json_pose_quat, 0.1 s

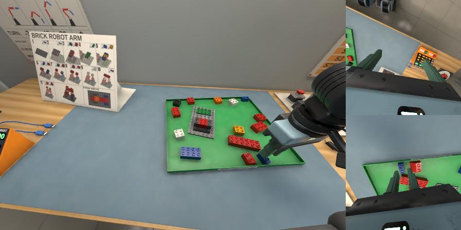R 373 -297 57, 1 0 -100, -9 100 0, 23. L 333 349 319, 0 0 -100, 0 100 0, 110. Base. Head -5 45. Camera 243 -8 363, 70 -6 -71, -9 -100 0
{"right": {"position": [0.373, -0.297, 0.057], "rotation": [0.007, -0.045, 0.999, 0.002], "gripper": 0.023}, "left": {"position": [0.333, 0.349, 0.319], "rotation": [0.000, -0.001, 1.000, 0.000], "gripper": 0.110}, "base": [0.000, 0.000, 0.000], "head": [-0.091, 0.790]}

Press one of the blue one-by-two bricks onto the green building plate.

{"right": {"position": [0.372, -0.298, 0.052], "rotation": [0.004, -0.042, 0.999, 0.003]}, "left": {"position": [0.334, 0.350, 0.319]}}
